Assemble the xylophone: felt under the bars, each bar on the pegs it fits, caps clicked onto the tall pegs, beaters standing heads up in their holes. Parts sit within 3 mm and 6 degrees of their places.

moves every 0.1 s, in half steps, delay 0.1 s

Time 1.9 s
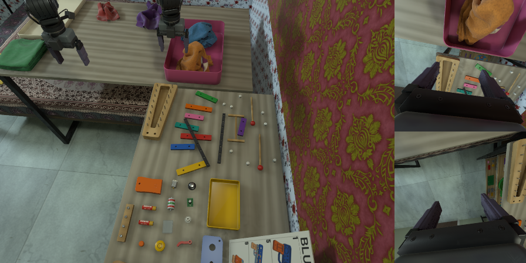C556 R381645430500600500599500489094e345594514 L477654460500600500599500489094e448611545

hold
B502499502
B509498506
B518497512
B528495518
B536493524
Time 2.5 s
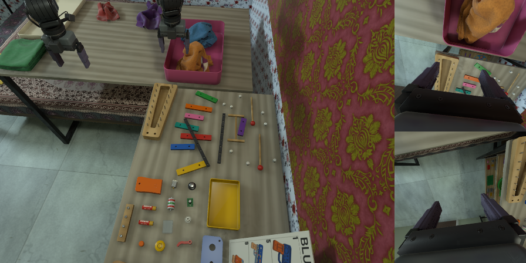C556 R383645423500600500600500493094e345594505 L478654456500600500600500493094e446611540

B543492530
B549492534
B555491538
B560490541
B564490543
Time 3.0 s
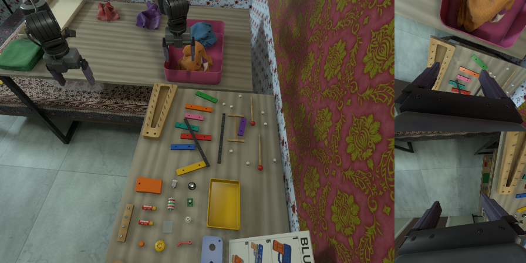C556 R395645396500600500600500506094e346594472 L485654441500600500600500506094e442611520

B566489545
B567489546
B567490545
B565490544
B562490543
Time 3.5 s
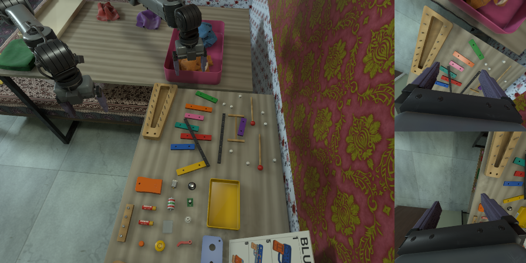C556 R416645363500600500597500524094e355594430 L497654423500600499597500524094e440611494

B559490541
B554491537
B547492532
B540493527
B533494523
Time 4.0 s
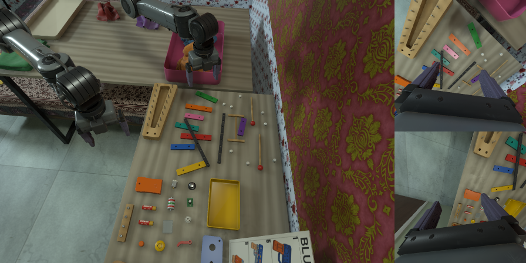C556 R437645341500600500593500537094e366594398 L508654411500600500593500537094e443611474

B525495517
B516497511
B507498505
hold
hold
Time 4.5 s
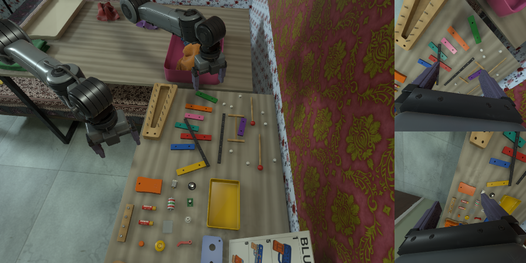C556 R442645335500600500592500540094e370594390 L511654409500600500592500540094e443611468

hold
hold
hold
hold
R500506500e500506500 L500506500e500506500
R500520500e500520500 L500520500e500520500
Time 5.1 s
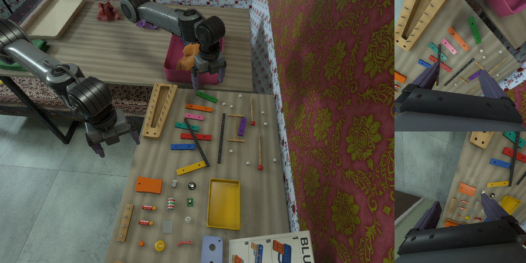C556 R442646335500600500592500540094e370595390 L511655409500600500592500540094e443611468

R500536500e500534500 L500536500e500534500
R500546500e500540500 L498546501e500540500
R500550500e500542500 L500550500e498540501
R500544500e500540500 L500546500e500540500
R500540500e500540500 L500540500e500540500
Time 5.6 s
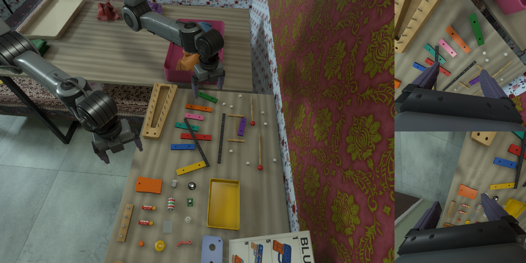C556 R442658335500600500592500540094e370605390 L511667409500600500592500540094e443622468

R500538500e500540500 L500536500e500540500
R500540500e500540500 L500540500e500540500
R500538500e500540500 L500540500e500540500
R500534500e500540500 L500536500e500540500
R500526500e500540500 L500526500e502540499
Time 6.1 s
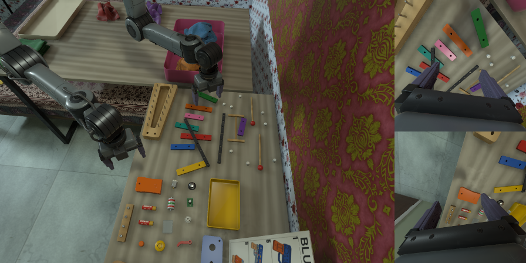C556 R442669335500600500592500540094e370616390 L511678409500600500592500540094e443633468

Le502524499
hold
R502500499
hold
hold
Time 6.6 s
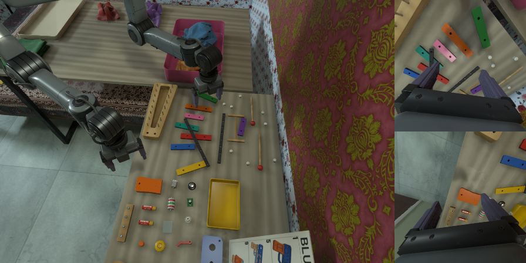C556 R442670335500600500592500540094e370619390 L511679409500600500592500540094e443636468

L497504490500500500495
L492508477500500500485
L487512462
L482518451500500500472
L480520441500502500500
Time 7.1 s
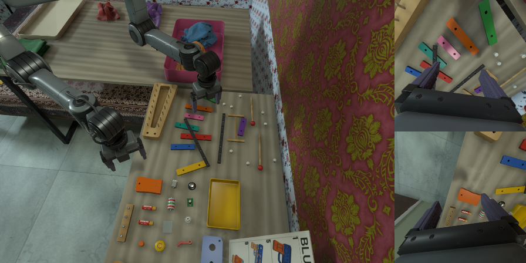C556 R442670335500600500592500540094e370619390 L508682401500600500592500540086e446636466

L476520436500502500468
L475522434
L478524436498500501484
L478524437
L477526440500502500490
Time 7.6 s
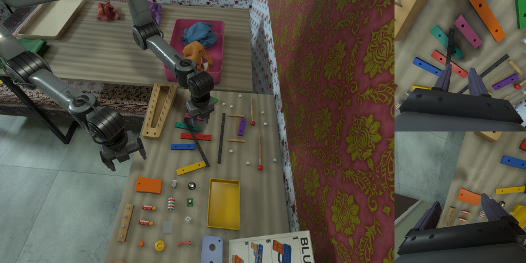C556 R442670335500600500592500540094e370619390 L502688383500600500592500539041e451635458

L482528449
L487530462500500500497
L491526475
L494518487
L498508494
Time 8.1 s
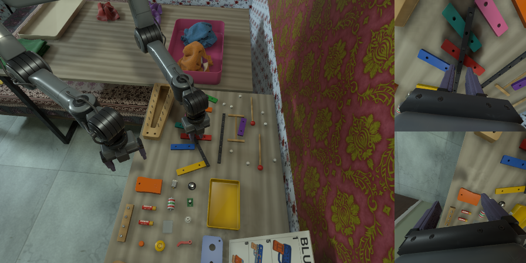C556 R442670335500600500592500540094e370619390 L498695374500600500592500539028e453633451

L499502498
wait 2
L500502500
L500504500
L500506500
L500510500
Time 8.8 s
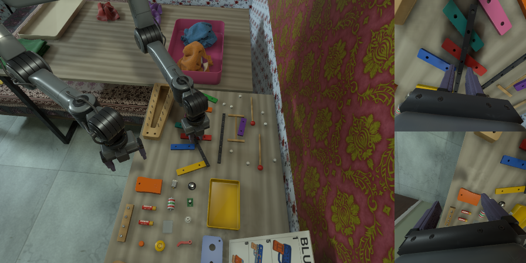C556 R442670335500600500592500540094e370619390 L498696373500600500592500539028e453633451

L501512502498500499500
L501510502
L501510502
L502512499
L501512498
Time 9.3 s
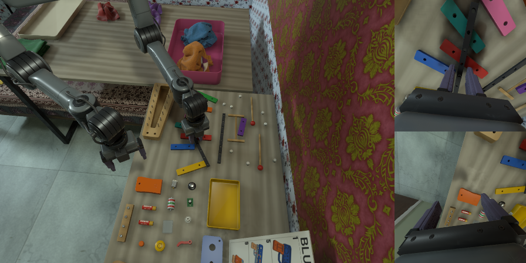C556 R442670335500600500592500540094e370619390 L499699373500600499592500539028e453633451

L500510500
L500506500
L500506500
hold
L500500500
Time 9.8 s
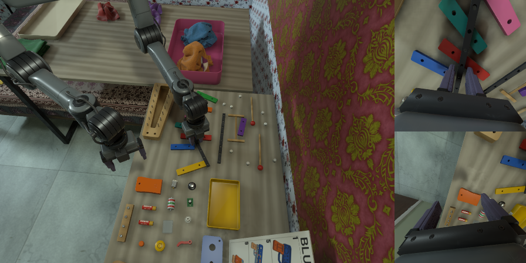C556 R442670335500600500592500540094e370619390 L499701373500600499592500539028e453633451

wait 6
L500498500500500500472
hold
hold
hold
hold
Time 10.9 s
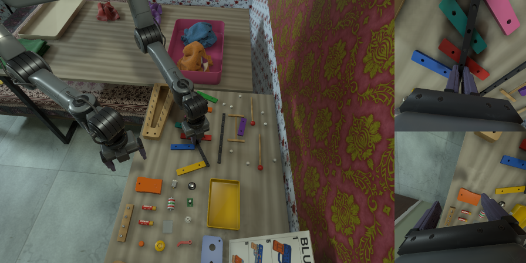C556 R442670335500600500592500540094e370619390 L499701373500600499592500539012e453633451

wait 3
L500490500
L499476502
L497464505500502500500
L494458508500506500500
L487462522500512500500
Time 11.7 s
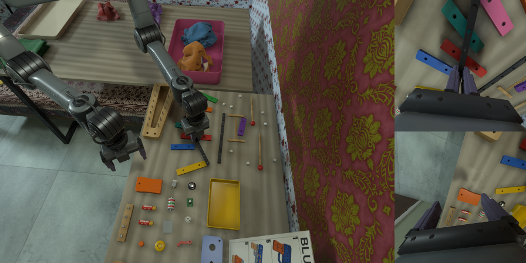C556 R442670335500600500592500540094e370619390 L498695374500600499593500538012e452634453

L479474537501520502500
L472484549502526501500
L469488554500528500500
L470490556500530500500
L470492556500530500500
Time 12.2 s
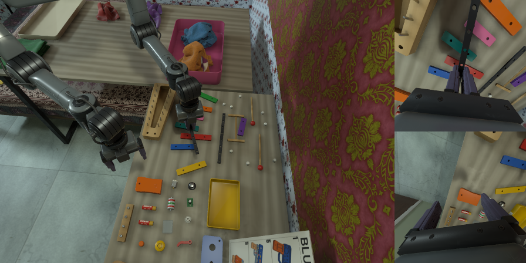C556 R442670335500600500592500540094e370619390 L491688386500600499599500516012e444636466

L470490556500530500500
L468490557502530501500
L468492557502528501500
L468492557500526500500
L464494556500520500500
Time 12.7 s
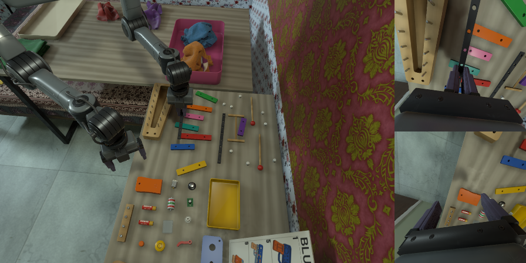C556 R442670335500600500592500540094e370619390 L483686401500600499599500488012e432635479

L461498552500512500500
L462502544500506500500
L466504536
L475502528
L484502517
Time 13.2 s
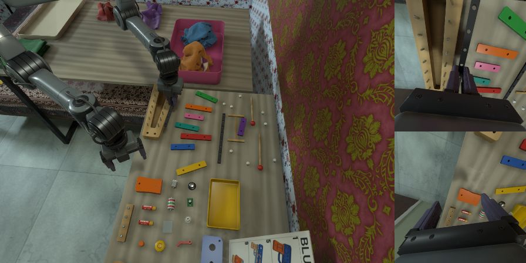C556 R442670335500600500592500540094e370619390 L473685414500600499598500480012e425631492

L492500508
L499500502
hold
hold
L496502501
